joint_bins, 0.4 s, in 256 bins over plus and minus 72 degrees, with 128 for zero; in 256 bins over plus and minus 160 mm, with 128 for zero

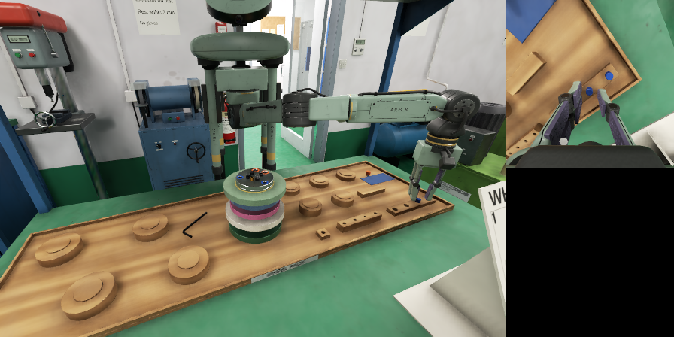R joints -19 104 -96 58 105 -93 -79, 657 492 52, 0 0 -100, 40 92 0, 27. Torso joints 617. Base. Camera 1175 -23 418, -89 6 -45, 7 100 -1

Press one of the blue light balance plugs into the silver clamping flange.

128 126 128 128 127 129 128 0 128 128 128 128
